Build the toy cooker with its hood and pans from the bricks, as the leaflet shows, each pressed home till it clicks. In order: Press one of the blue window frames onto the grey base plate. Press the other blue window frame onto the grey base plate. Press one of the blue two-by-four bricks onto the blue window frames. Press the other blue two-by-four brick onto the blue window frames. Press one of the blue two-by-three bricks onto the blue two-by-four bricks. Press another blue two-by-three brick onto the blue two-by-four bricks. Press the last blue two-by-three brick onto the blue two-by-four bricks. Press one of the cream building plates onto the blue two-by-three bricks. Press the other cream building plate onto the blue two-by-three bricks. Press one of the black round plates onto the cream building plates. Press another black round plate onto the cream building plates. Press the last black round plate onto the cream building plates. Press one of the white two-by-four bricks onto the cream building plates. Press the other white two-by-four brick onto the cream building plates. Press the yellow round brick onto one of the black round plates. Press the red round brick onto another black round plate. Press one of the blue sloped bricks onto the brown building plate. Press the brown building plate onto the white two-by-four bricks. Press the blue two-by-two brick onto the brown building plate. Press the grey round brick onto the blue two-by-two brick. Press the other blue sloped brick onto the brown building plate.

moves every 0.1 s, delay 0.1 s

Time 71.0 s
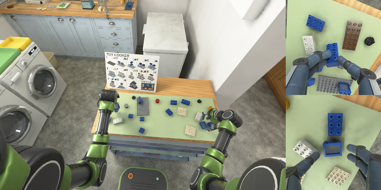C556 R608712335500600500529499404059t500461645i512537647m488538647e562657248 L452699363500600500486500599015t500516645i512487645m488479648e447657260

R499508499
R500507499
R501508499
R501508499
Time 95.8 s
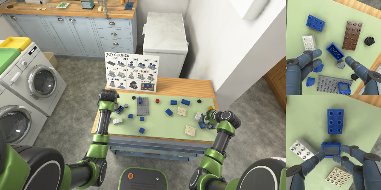C556 R607713335500600500530500404023t500474646i512523647m488504647e562657248 L452699363500600500486500599050t500534646i512467647m488467646e447657260

Rt500506500i500495500
Rt500506500i500495500
Rt500505500i500495500
Rt500506500i500495500
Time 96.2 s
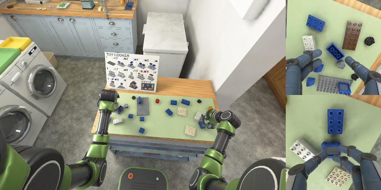C556 R607713335500600500530500404014t500480646i512518647m488504647e562657248 L452699363500600500486500599050t500534646i512467647m488467646e447657260

Rt500506500i500495500
Rt500506500i500495500
Rt500503500i500498500m500503500
Rt500492500i500508500m500516500
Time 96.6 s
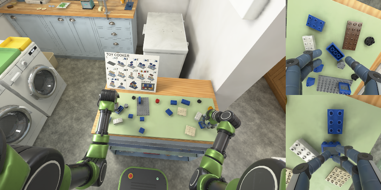C556 R607713335500600500530500404004t500487646i512513647m488504647e562657248 L452699363500600500486500599050t500534646i512467647m488467646e447657260

R499499500500501500500t500482500i500517500m500522500
R499499500500502500500t500476500i500522500m500526500
R500499500500503500500t500481500i500519500m500522500
R500500501500503500500
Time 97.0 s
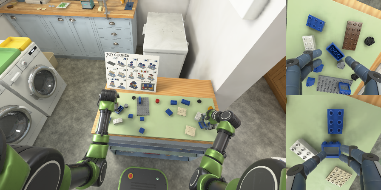C556 R607713335500600499529500404036t500472646i512526647m488524647e562657248 L452699363500600500486500599050t500534646i512467647m488467646e447657260

R499500501500504500500
R499500501500504499500
R499500501500504499500
R500501501
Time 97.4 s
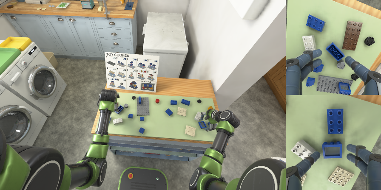C556 R607713335500600499525499403059t500461646i512537647m488537647e562657248 L452699363500600500486500599050t500534646i512467647m488467646e447657260

R499502501500503500500
R499504500
R499506499
R500508499
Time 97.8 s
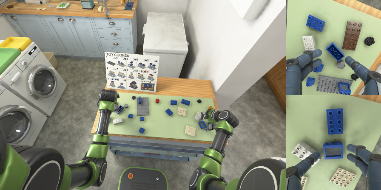C556 R607714336500600499521499402059t500461646i512538647m488537646e561657248 L452699363500600500486500599050t500534646i512467647m488467646e447657260

R500508499
R500508499
R499506499
R499504500
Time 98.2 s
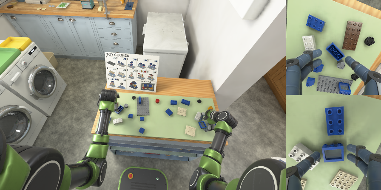C556 R607717336500600499521499402059t500461646i512538647m488537646e562657248 L452699363500600500486500599050t500534646i512467647m488467646e447657260

hold
hold
hold
hold
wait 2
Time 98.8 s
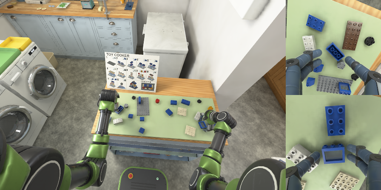C556 R606718336500600499521499402059t500461646i512538647m488537646e562657248 L452699363500600500486500599050t500534646i512467647m488467646e447657260

Rt500505500i500495500m500495500
hold
Rt500505500i500495500m500495500
Rt500506500i500495500m500495500
Rt500506500i500495500m500495500
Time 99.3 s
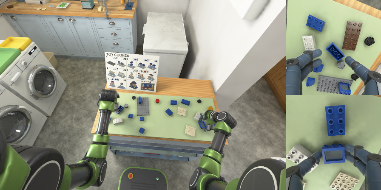C556 R606718336500600499521499402049t500466646i512533647m488533647e562657248 L452699363500600500486500599050t500534646i512467647m488467646e447657260

Rt500506500i500495500m500495500
Rt500506500i500494500m500495500
Rt500507500m500495500
Rt500504499i500494499m500494499
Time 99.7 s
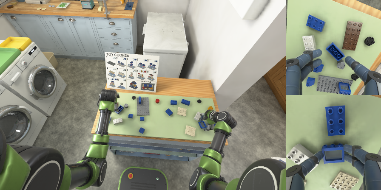C556 R607717336500600499521499402041t500471646i512529647m488529647e562657248 L452699363500600500486500599050t500534646i512467647m488467646e447657260

Rt500501499i500493499
Rt500506498i500497499m500497499
Rt500511497i500494498m500495499
R499500499t500515496i500491498m500492498
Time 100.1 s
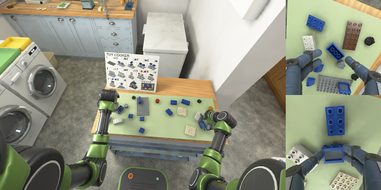C556 R607717336500600499521499402039t500472646i512528647m488528646e562657248 L452699363500600500486500599050t500534646i512467647m488467646e447657261

Rt500514496m500490498
hold
R500499499
R500498499
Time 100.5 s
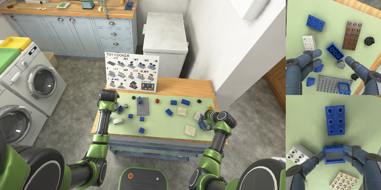C556 R606717336500600499521499402036t500475645i512529647m488528647e562657248 L452699363500600500486500599050t500534646i512467647m488467646e447657260

R500497499
R499496499
hold
hold
hold
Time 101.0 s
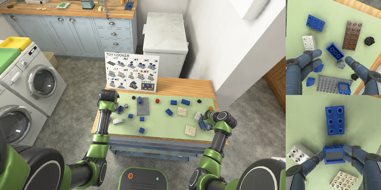C556 R606717336500600499521499402036t500475645i512528647m488528647e561657248 L452699363500600500486500599050t500534646i512467647m488467646e447657260

R500499499
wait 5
R499492499
R499484499
R497474500502498501500
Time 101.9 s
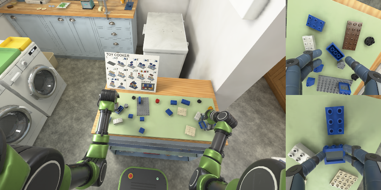C556 R606715336500600499521499402036t500475645i512528647m488528647e561657248 L452699363500600500486500599050t500534646i512467647m488467646e447657260

R494468499503495502500
R487469498507490503500
R481475496510486504500
R476482495512483505500
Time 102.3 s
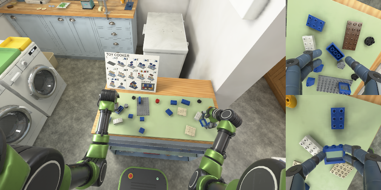C556 R603705336497600506530506405036t500475645i512528647m488528647e560657245 L452699363500600500486500599050t500534646i512467647m488467646e447657260

R475487495513482505500
R474490495513481505500
R474492495514481504500
R474494495514482504500
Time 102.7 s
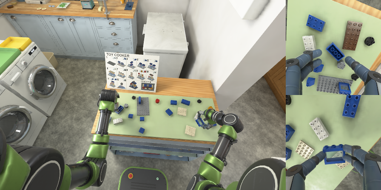C556 R595702335490598518547520414036t500475645i512528647m488528647e557657242 L452699363500600500486500599050t500534646i512467647m488467646e447657260

R473495495515482503500
R472496495515482502500
R471496496516482502500
R472497495516483501500
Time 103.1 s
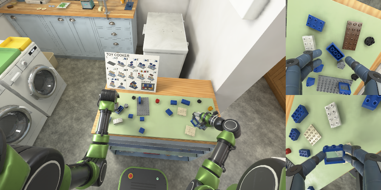C556 R586700334483593531563535430036t500475645i512528647m488528647e554657237 L452699363500600500486500599050t500534646i512467647m488467646e447657260

R473497495517483501500
R474498495517483500500
R476499496517484499500
R476501496517484498500
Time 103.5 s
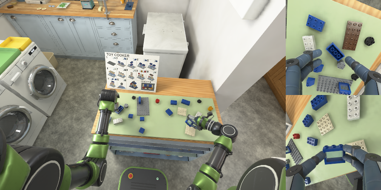C556 R576699333474585546576548455036t500475645i512528647m488528647e550657232 L452699363500600500486500599050t500534646i512467647m488467646e447657261

R477501496517485498500
R477501496518485497500
R477501495518485497500
R478501494519486496500
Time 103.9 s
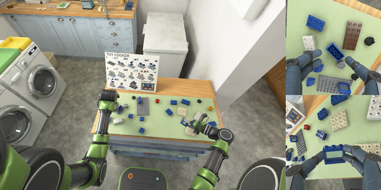C556 R569699333469577556582551476036t500475645i512528647m488528647e548657230 L452699363500600500486500599050t500534646i512467647m488467646e447657261

R478500495519486496500
R478501495519487495500
R477502495519487495500
R477503495519488495500
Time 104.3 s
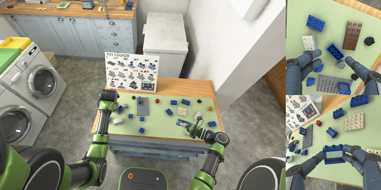C556 R561700331463565566587549501036t500475645i512528647m488528647e547656228 L452699363500600500486500599050t500534646i512467647m488467646e447657261

R478502495520489494500
R477503495520490494500
R475503495520490493500
R473503496520490493500
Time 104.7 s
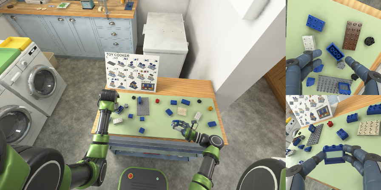C556 R553701330457550575589539525036t500475645i512528647m488528647e545656224 L452699363500600500486500599050t500534646i512467647m488467646e447657261

R472502496521491493500
R472503496521492492500
R472505496521493492500
R469509496521494492500
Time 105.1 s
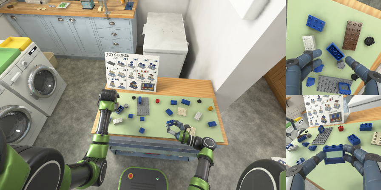C556 R544701330454537581588525539036t500475645i512528647m488528647e545655222 L452699363500600500486500599050t500534646i512467647m488467646e447657261

R466513496521494492500
R466519496519495492500
R471524496516496493500
R481525497511498495500
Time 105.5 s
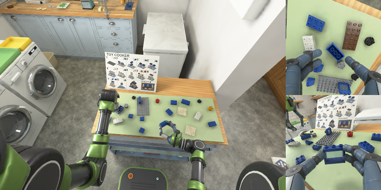C556 R533706329451522585587506549036t500475645i512528647m488528647e547655219 L452699363500600500486500599050t500534646i512467647m488467646e447657261

R491522498
R498514499
R500507498
hold
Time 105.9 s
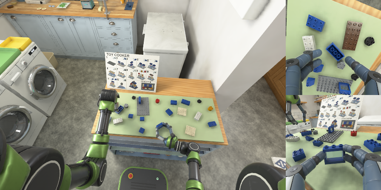C556 R530712329451517585587500550036t500475645i512528647m488528647e550655221 L452699363500600500486500599050t500534646i512467647m488467646e447657261

hold
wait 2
R499501499
R499502499
R499503499
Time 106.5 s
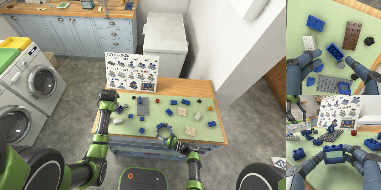C556 R530713328451517585587500550036t500475645i512528647m488528647e550656221 L452699363500600500486500599050t500534646i512467647m488467646e447657261

R499504499
R499505499
R499505499
R499504499
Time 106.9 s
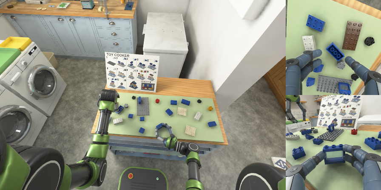C556 R529714328451517585587500550036t500475645i512528647m488528647e550656222 L452699363500600500486500599050t500534646i512467647m488467646e447657261

R500503499
hold
hold
R500500499
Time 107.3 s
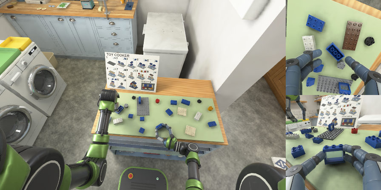C556 R529716328451517585587500550036t500475645i512528647m488528647e550656223 L452699363500600500486500599050t500534646i512467647m488467646e447657261

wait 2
Rt500506499i500495499m500495499
Rt500501500i500499500m500499500
Rt500499500i500502500m500502500
Rt500499500
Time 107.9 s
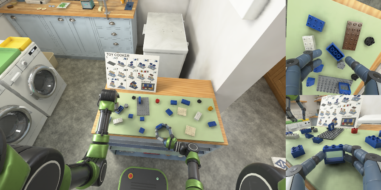C556 R529716328451517585587500550039t500474645i512530647m488529647e550656223 L452699363500600500486500599050t500534646i512467647m488467646e447657261

Rt500498500i500501500m500501500
Rt500497500
Rt500497500
Rt500497500
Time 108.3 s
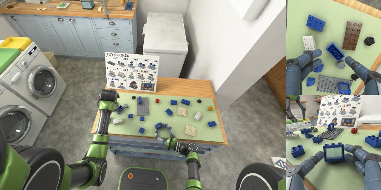C556 R529716328451517585587500550045t500470645i512531647m488532647e550656223 L452699363500600500486500599050t500534646i512467647m488467646e447657261

Rt500495500i500503499m500502500
hold
hold
Ri500501500
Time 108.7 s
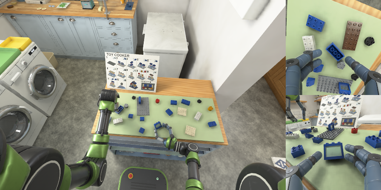C556 R529716328451517585587500550051t500465645i512534646m488533647e550656223 L452699363500600500486500599050t500534646i512467647m488467646e447657261

Rt500492500i500507500m500508500
hold
hold
Rt500498500
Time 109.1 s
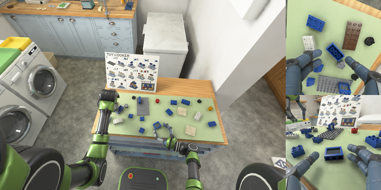C556 R529716328451517585587500550065t500458645i512540646m488540647e550656223 L452699363500600500486500599050t500534646i512467647m488467646e447657261

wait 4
R499495500497500498500
R499490501493500496500
R498484501488500493500
R498481502484500490500
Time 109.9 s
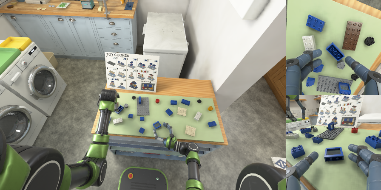C556 R529714329451523584587500550066t500458645i512541646m488541647e550655220 L452699363500600500486500599050t500534646i512467647m488467646e447657261

R497484502481500489500
R497488504480500488500
R497492504479500488500
R496495506479500488500
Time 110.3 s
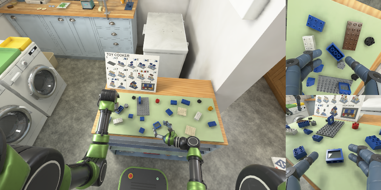C556 R528710330455543578586500550066t500458645i512541646m488541647e551654217 L452699363500600500486500599050t500534646i512467647m488467646e447657261

R496496507480500488500
R495496507480500488500
R495496508480500488500
R495497507479500488500
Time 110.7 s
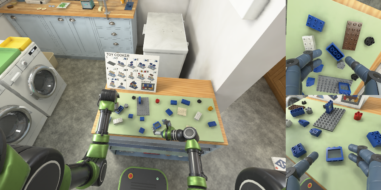C556 R527709332464569563586500550066t500458645i512541646m488541647e554656222 L452699363500600500486500599050t500534646i512467647m488467646e447657261

R495498507479500488500
R496498506479500488500
R497498505480500488500
R498498503480500488500
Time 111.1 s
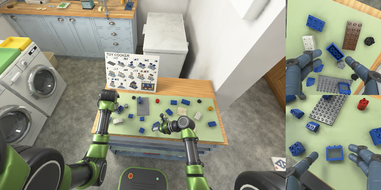C556 R526709334473584546586500551066t500458645i512541646m488541647e556657231 L452699363500600500486500599050t500534646i512467647m488467646e447657261

R499500502479500488500
R499501501479500488500
R499503501479500488500
R499503501480500488500
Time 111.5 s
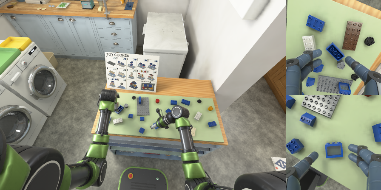C556 R526710334488597522586500551066t500458645i512541646m488541647e555657247 L452699363500600500486500599050t500534646i512467647m488467646e447657260

R499504501483500489500
R499503501486500492500
R499502500
R499500499496500498500
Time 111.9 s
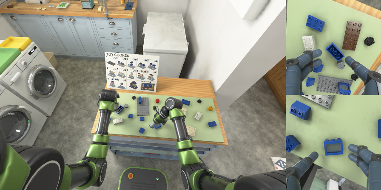C556 R525711334498600504586499551066t500458645i512541646m488541647e554656255 L452699363500600500486500599050t500534646i512467647m488467646e447657260

hold
R500500498
hold
hold
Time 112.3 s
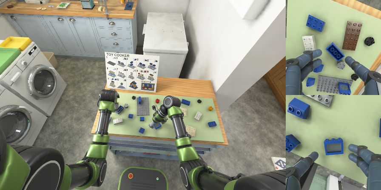C556 R525711334500600501586500551066t500458645i512541646m488541647e553656257 L452699363500600500486500599050t500534646i512467647m488467646e447657260

hold
R501501500
R501503500
R502504501
R502506501500500499500
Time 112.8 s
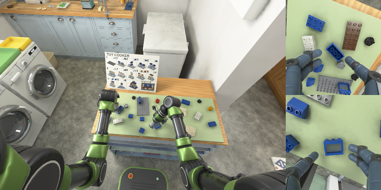C556 R525712334500600500586500551066t500458645i512541646m488541647e553656257 L452699363500600500486500599050t500534646i512467647m488467646e447657260

R502507501
R501508501
R500508500
R500508499
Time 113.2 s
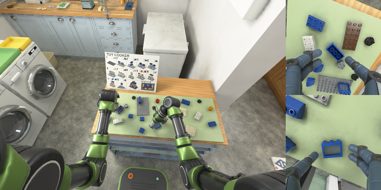C556 R526715335501600500586499551066t500458645i512541646m488541647e553656258 L452699363500600500486500599050t500534646i512467647m488467646e447657260

R500507499
R500506498
hold
hold
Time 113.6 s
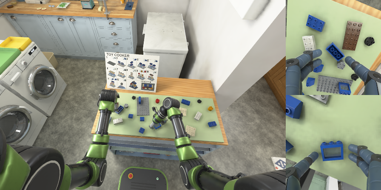C556 R526717335501600500586499551066t500458645i512541646m488541647e553655258 L452699363500600500486500599050t500534646i512467647m488467646e447657260

R500500499
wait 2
Rt500505500i500495500m500495500
hold
Rt500505500i500495500m500495500
Rt500505500i500495500m500495500
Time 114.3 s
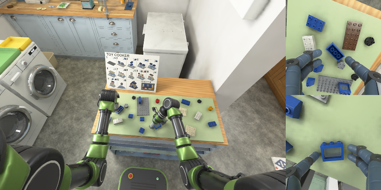C556 R526718335501600500586499551059t500461645i512538646m488538647e553655258 L452699363500600500486500599050t500534646i512467647m488467646e447657260

Rt500505500i500495500m500495500
Rt500505500i500495500m500495500
Rt500505500i500495500m500494500
Rt500505500i500495500m500494500
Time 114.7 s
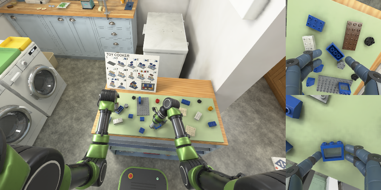C556 R526718335501600500586499551047t500467646i512532646m488532647e553655258 L452699363500600500486500599050t500534646i512467647m488467646e447657260

Rt500505500i500495500m500494500
Rt500505500i500495500m500494500
Rt500506500i500495500m500493500
Rt500501500i500495500
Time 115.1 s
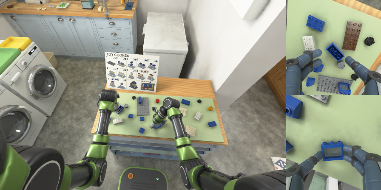C556 R526717335501600500586499551041t500470646i512528647m488528647e553655258 L452699363500600500486500599050t500534646i512467647m488467646e447657260

Ri500494499m500492499
Rt500501499i500494499m500497499
Ri500494500
Rt500502499
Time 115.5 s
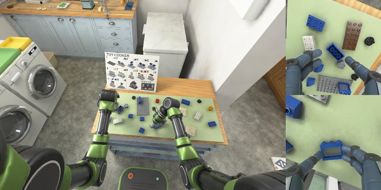C556 R526717335501600500586499551040t500468646i512526647m488526647e553655258 L452699363500600500486500599050t500534646i512467647m488467646e447657260

Rt500501500i500494500m500498500
Rt500503499i500497499m500497499
Rt500508498i500494498m500493498
R500500498t500512497i500492497m500490497
